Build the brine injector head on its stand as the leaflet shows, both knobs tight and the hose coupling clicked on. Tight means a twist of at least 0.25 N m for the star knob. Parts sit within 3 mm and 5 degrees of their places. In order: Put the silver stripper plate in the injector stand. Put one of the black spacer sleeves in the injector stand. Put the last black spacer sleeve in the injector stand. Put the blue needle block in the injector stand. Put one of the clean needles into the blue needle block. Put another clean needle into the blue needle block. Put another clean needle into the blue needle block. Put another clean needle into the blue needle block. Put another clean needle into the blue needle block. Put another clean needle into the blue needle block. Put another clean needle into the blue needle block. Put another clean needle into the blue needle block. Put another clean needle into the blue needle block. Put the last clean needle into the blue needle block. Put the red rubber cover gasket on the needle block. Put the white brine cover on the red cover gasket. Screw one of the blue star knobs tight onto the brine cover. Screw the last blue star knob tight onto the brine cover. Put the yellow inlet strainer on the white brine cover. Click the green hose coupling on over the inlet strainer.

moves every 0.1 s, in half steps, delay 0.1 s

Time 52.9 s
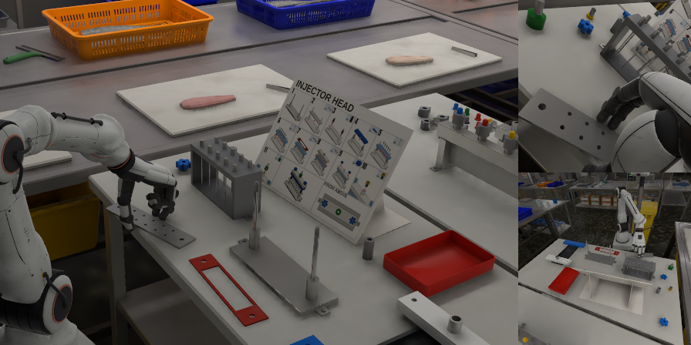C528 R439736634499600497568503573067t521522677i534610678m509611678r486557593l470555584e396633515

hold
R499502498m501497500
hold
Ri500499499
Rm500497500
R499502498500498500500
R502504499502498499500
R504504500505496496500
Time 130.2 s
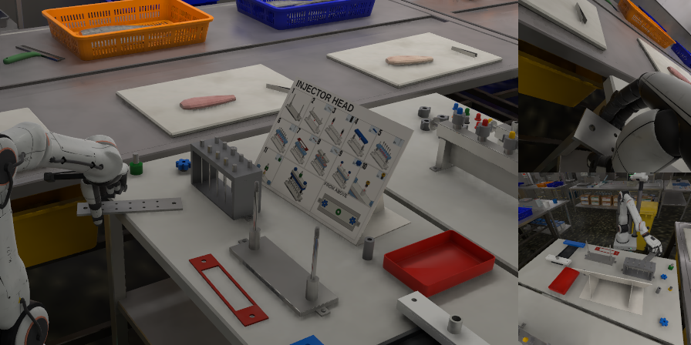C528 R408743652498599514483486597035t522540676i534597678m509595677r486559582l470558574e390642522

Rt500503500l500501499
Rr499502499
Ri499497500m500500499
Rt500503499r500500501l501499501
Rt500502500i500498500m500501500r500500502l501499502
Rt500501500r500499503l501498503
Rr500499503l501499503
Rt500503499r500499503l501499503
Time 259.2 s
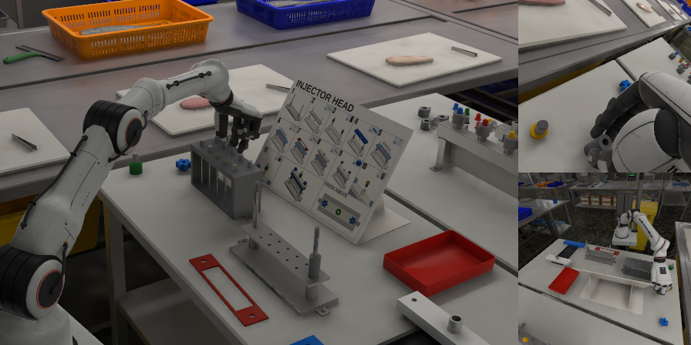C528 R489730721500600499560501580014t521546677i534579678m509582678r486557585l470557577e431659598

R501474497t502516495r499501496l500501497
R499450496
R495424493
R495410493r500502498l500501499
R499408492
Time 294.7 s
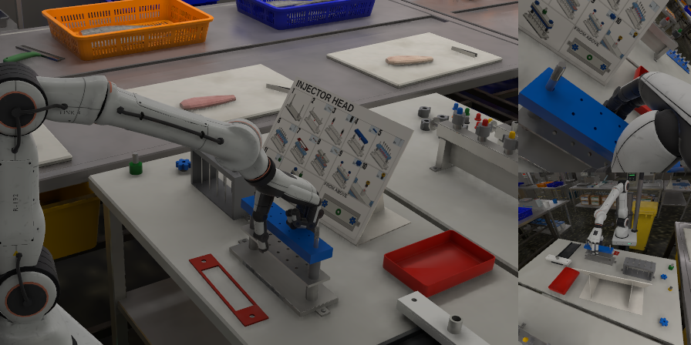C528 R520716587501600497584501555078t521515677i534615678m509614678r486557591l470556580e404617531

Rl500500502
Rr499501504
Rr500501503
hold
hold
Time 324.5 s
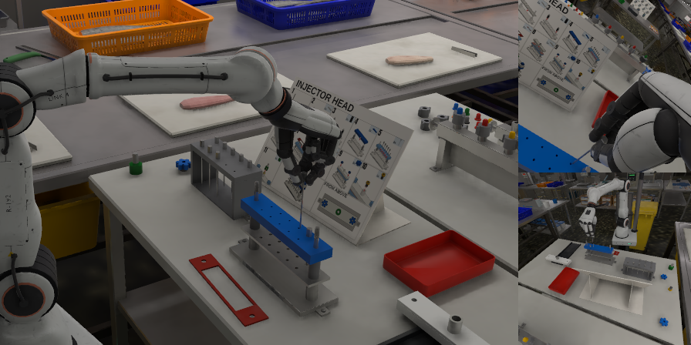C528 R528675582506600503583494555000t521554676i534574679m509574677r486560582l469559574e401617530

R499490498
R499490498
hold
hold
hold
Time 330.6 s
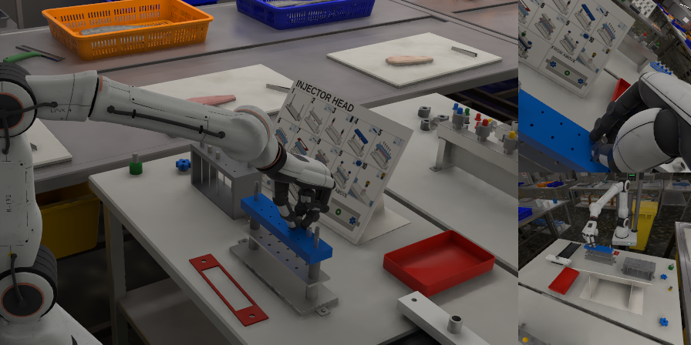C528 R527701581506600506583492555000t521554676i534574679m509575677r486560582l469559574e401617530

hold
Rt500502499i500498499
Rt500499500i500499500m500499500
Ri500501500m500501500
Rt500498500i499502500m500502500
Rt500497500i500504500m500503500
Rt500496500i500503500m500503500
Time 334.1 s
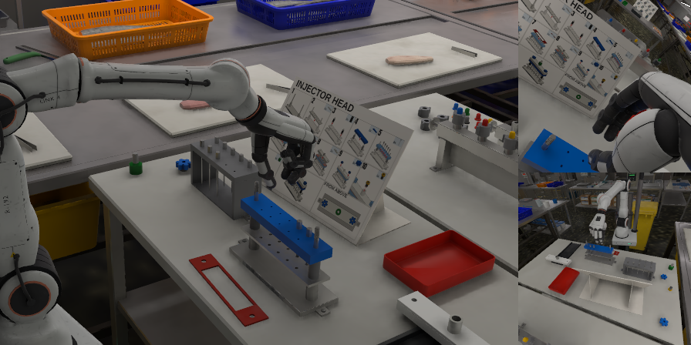C528 R516685600506600504583493555023t521544677i533589678m509589677r486557594l470555584e396617528

R451498585498498501500
R453502584
R455508585
R458510587
R460512586
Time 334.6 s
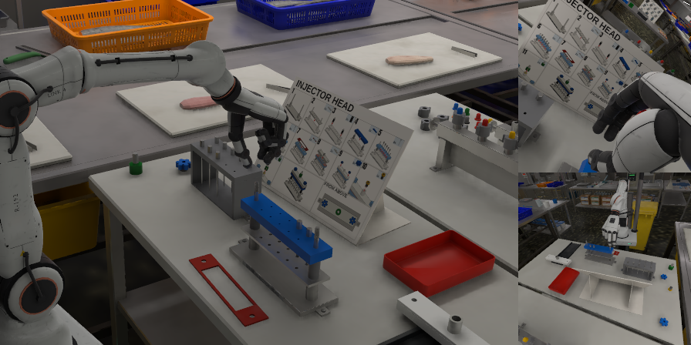C528 R503686623506600502583494555024t521544677i533589678m509589677r486557594l470555584e399617529

R460512581
R460512580
R460510581
R458510587
R457510585
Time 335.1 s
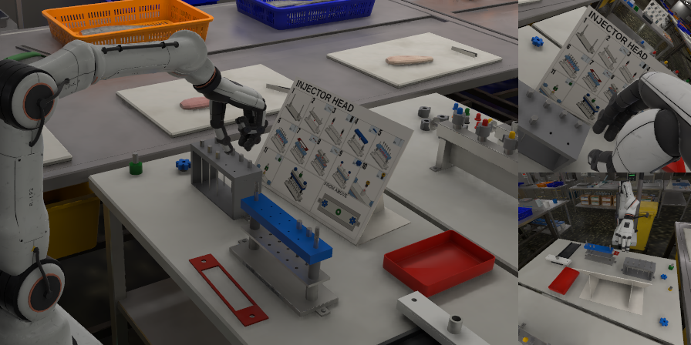C528 R492689647506600502583494555024t521544677i533589678m509589677r486557594l470555584e406618538

R458518580
R459526573
R470528552
R479524529
R492512507
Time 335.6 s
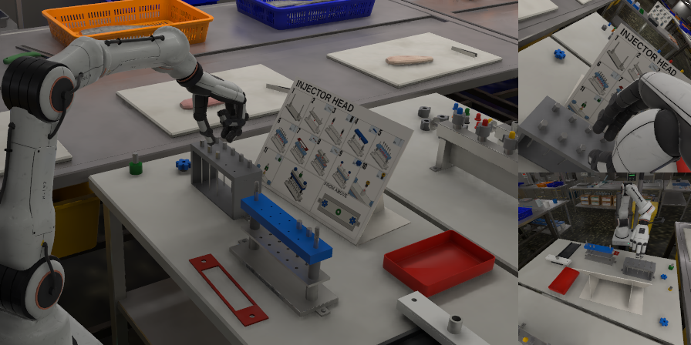C528 R481695668506600502583494555024t521544677i533589678m509589677r486557594l470555584e410621551

R497502499
hold
hold
hold
hold
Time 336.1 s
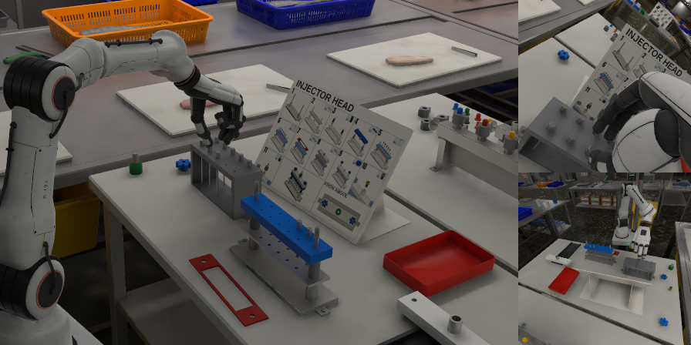C528 R480697669506600503583494555024t521544677i533589678m509589677r486557594l470555584e410621552

hold
R500498496
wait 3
R501502497
R501508497
R501518497
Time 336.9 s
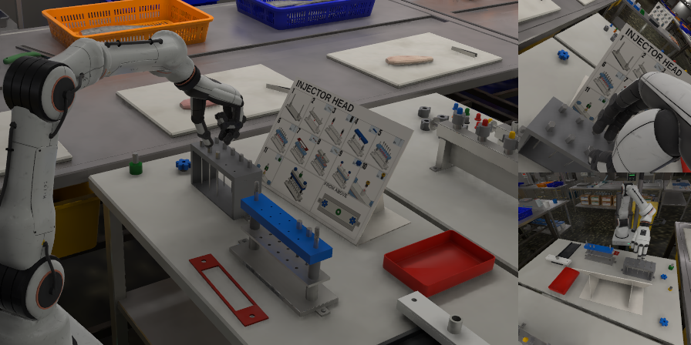C528 R480697669505600503583494555024t521544677i533589678m509589677r486557594l470555584e410621551

R501524497
R501528497
R500528496
R500520496
R501510497
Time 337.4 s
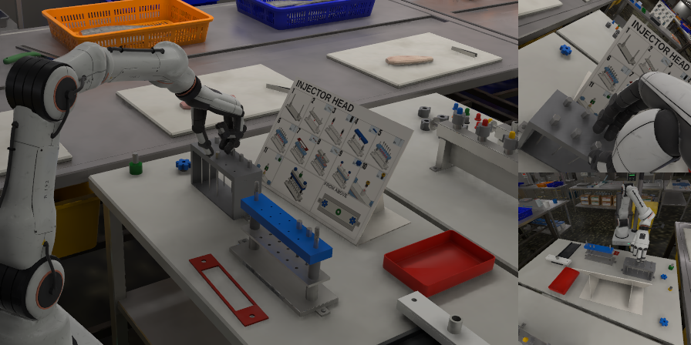C528 R481704669505600502583494555024t521544677i533589678m509589677r486557594l470555584e410621553

R499502498
hold
hold
hold
Rt500503500i500497500m500498500
Rt500505500i500495500m500496500
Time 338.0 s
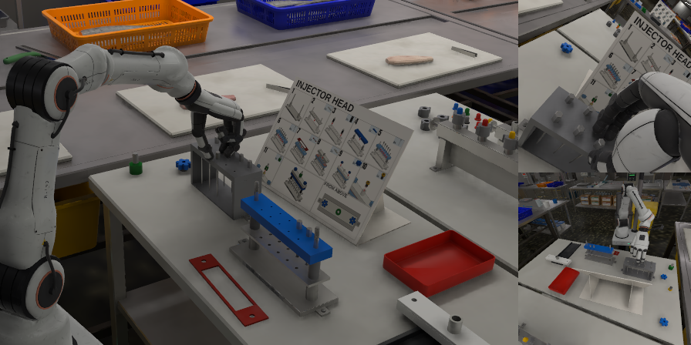C528 R480706669505600503583494555024t521544677i533589678m509589677r486557594l470555584e410621553

Rt500505500i500495500
Rt500505500i500495500m500496500
Rt500504500i500495500m500496500
Rt500504500i500495500m500496500
Rt500504500i500494500m500496500
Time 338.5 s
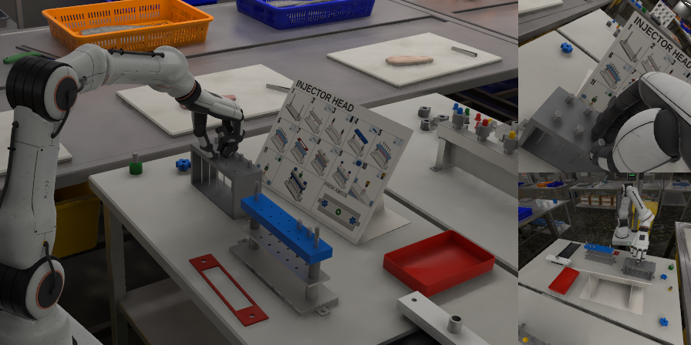C528 R480706669505600503583494555011t522551677i533582678m509583678r486557594l470555584e410621553

R501498497t500505500i500494500m500496500
Rt500505500i500495500m500496501
Rt500501499m500496500
Ri500499499m500495500
Rt500506498i500497499m500499499
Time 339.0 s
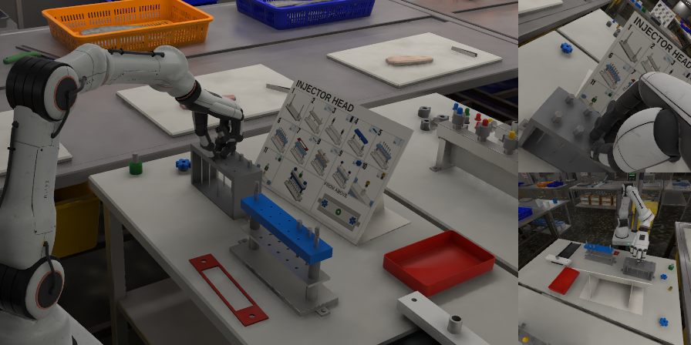C528 R480706669505600503583494555002t522553678i534575679m509578678r486557594l470555584e410621553

Rt500511498i499496499m500499499r500500496l500501497
Rl501500496
Rm500498499r500500496l501501496
R501496497i499496498r500500496l501501496
R502482499r500500496
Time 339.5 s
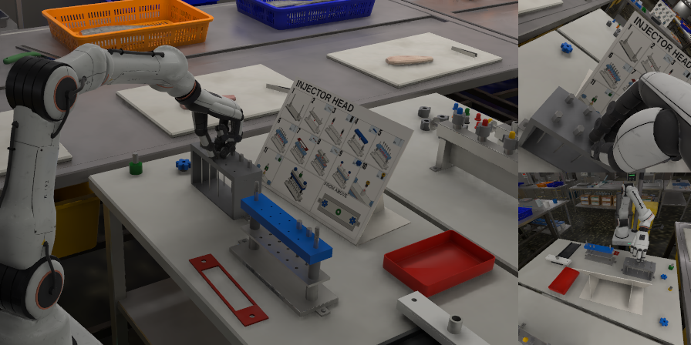C528 R480706669505600503583494555000t521554677i534574679m509577678r486557590l470556581e410621553

R502462499t501508497m500497498r500500496l500501497
R501432497r500501496l500501497
R499412496
R499398496t501507498r499501497l500501497
R499398496
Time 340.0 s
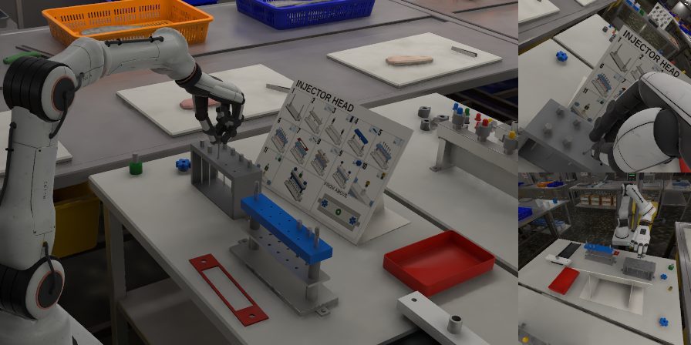C528 R481693669506600503583494555000t521555677i534574678m509578678r486558584l470558576e410621551

R500394500r499502498
R500398500
R506414487
R516432468
R529456442
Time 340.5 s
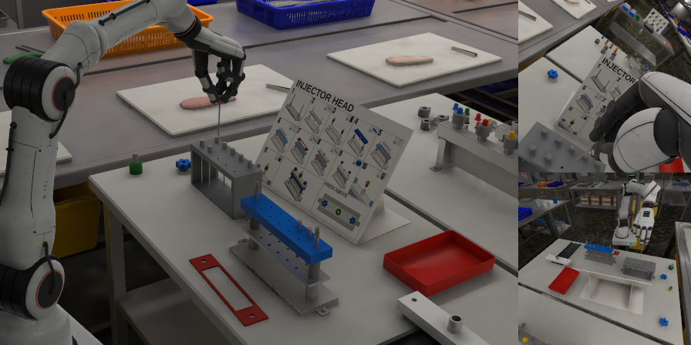C528 R481666668506600503583494555000t521555677i534574678m509578678r486560582l469559574e410621551

R540476419
R544488408
R544490408500502500500
R544492408
R544490406
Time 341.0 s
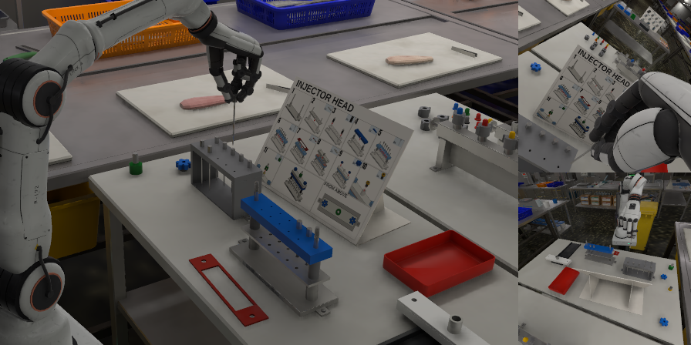C528 R491660648505600503583494555000t521555677i534574678m509578678r486560582l469559574e407618540

R542492409
R544492408
R544494413
R546496412
R546504414
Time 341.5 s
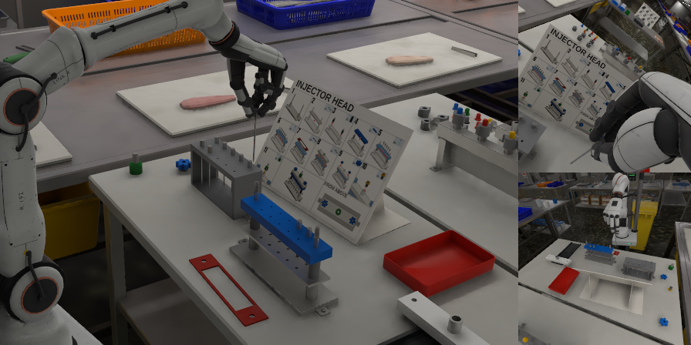C528 R504658624505600503583494555000t521555677i534574678m509578678r486560582l469559574e401617531

R546514414
R545520416
R544526419
R543536422
R537542428
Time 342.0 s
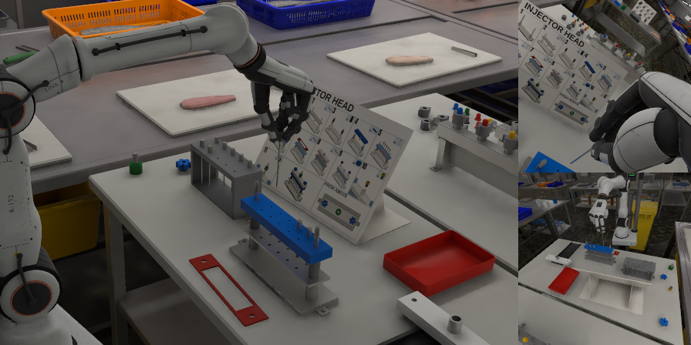C528 R517662601505600503583494555000t521555677i534574678m509577678r486560582l469559574e399617529

R527540447
R513532472
R504518488t502507498
hold
hold
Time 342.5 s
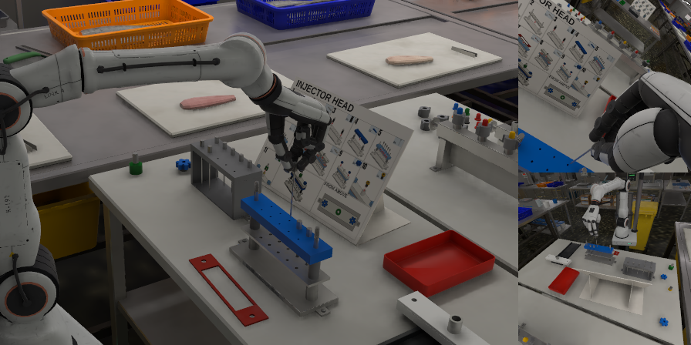C528 R523672589505600503583494555000t521555677i534574678m509577678r486560582l469559574e399617529

hold
R498498501
hold
R498498501
R499500503
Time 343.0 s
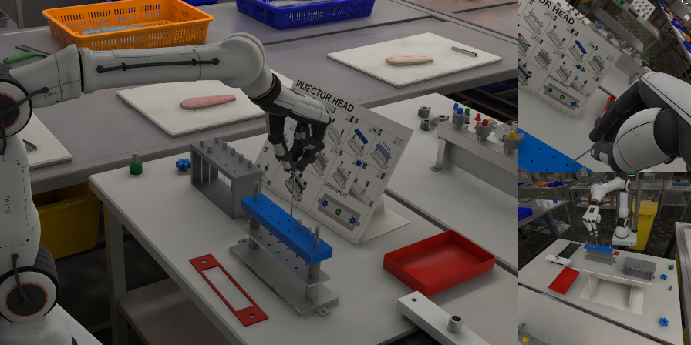C528 R523671589505600503584494555000t521555677i534574678m509577677r486560582l469559574e398617529

hold
hold
R497498499
hold
R499502496502500499500
R497508493504500500500
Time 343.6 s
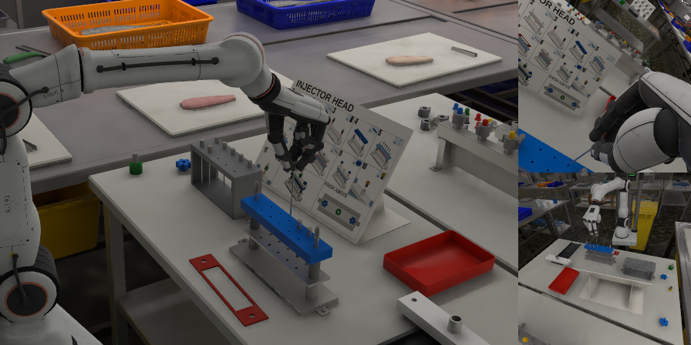C528 R523671590506600503584494555000t521555677i534574678m509577677r486560582l469559574e398617529

R497508493
R499502496502500499500
hold
hold
R497500499
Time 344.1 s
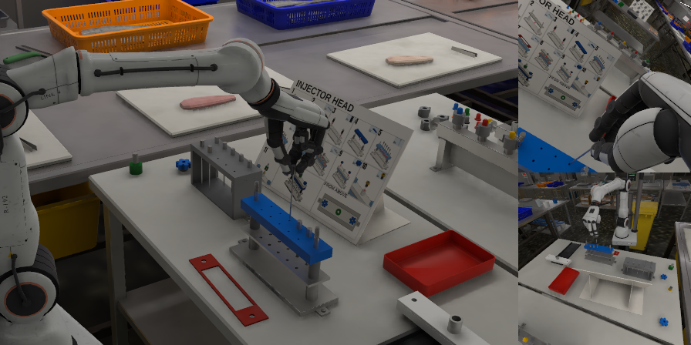C528 R522673589506600505583493555000t521555677i534574678m509577677r486560582l469559574e397617528

R497502499
R499502498
R499504498
R499504498
R500504500
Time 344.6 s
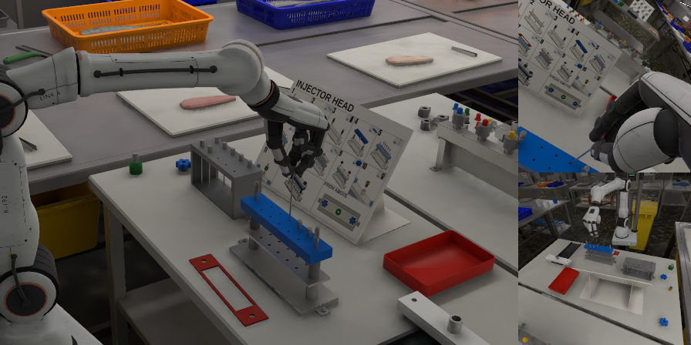C528 R522674588506600505583493555000t521555677i534574678m509577677r486560582l469559574e397617528

R500504500
hold
R499500498
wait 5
R499500498
hold
hold
hold
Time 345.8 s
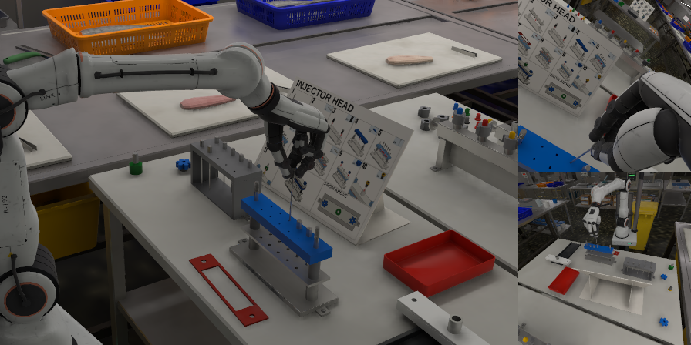C528 R522675588506600505583493555000t521555677i534574678m509577677r486560582l469559574e397617528

R499506498
R499516498
R499530498
R497542499
R499546498
R501542497
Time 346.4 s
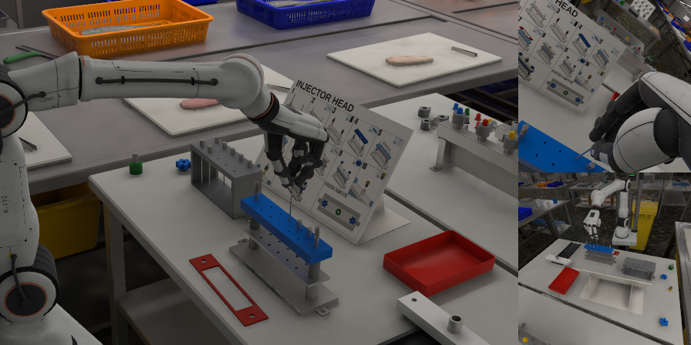C528 R522681588505600505583493555000t521555677i534574678m509577677r486560582l469559574e397617528

R499534498
R497524499
hold
hold
R500498500
